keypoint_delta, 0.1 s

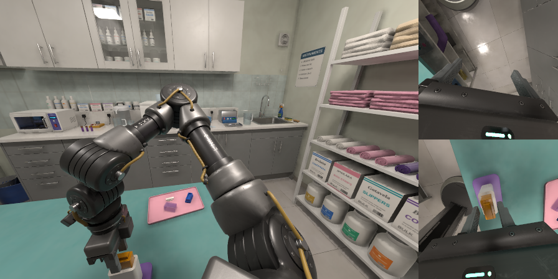R -236 414 239, 0 100 0, -22 0 97, 40. L -548 294 -319, 0 100 0, -44 0 -90, 110. Base. Head -64 20. Camera 557, 0 34 94, 100 0 0

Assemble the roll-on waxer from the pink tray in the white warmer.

R500483500500500500500500500 L500500500 E501500
